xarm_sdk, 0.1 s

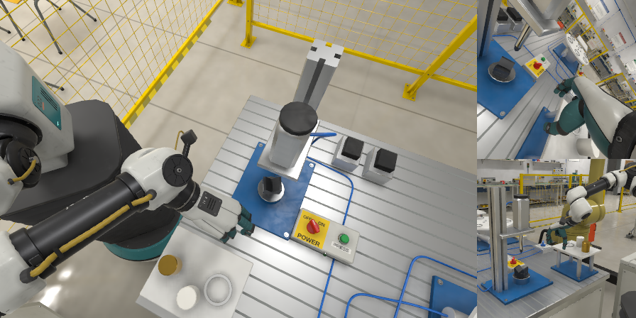R 407 -400 177, 1 -17 -99, 80 -59 11, 68, tips 15 5 124, 23 89 125, 6 88 125, -10 40 66, -21 39 60. Camera 399 -504 716, 14 40 -90, 94 -34 0
arm.set_servo_cartesian([406.8, -400.0, 176.9, 173.6, 7.4, 52.5])
arm.set_gripper_position(605)
arm.move_thumb(15.2, 5.1, 124.2)
arm.move_index(23.3, 88.7, 125.4)
arm.move_middle(5.8, 88.3, 125.3)
arm.move_ring(-9.6, 40.5, 66.4)
arm.move_little(-20.9, 39.4, 59.5)

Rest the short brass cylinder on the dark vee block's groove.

arm.set_servo_cartesian([354.2, -405.8, 192.3, 176.2, 20.9, 51.1])
arm.move_thumb(15.3, 4.5, 124.3)
arm.move_index(23.3, 89.1, 125.5)
arm.move_middle(5.7, 88.9, 125.3)
arm.move_ring(-9.7, 40.6, 65.6)
arm.move_little(-20.7, 39.4, 59.7)
